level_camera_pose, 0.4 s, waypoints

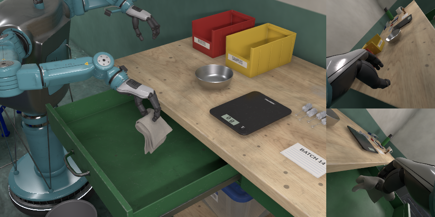R -61 668 984, 29 94 -17, 82 -33 -47, 9, tips 9 35 123, 21 56 125, 5 61 126. L -87 603 1483, 23 97 -9, -91 25 33, 44, tips 15 -17 125, 21 -76 125, 4 -77 125. Camera 846, -2 55 84, 100 4 0
R485667496529594483582467453009t500500500i500500500m500500500 L478651621523597491409525533044t500500500i500500500m500500500

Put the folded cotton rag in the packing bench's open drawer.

R483688493530594481579465450000t508515495i499490497m500494498 Li500500501
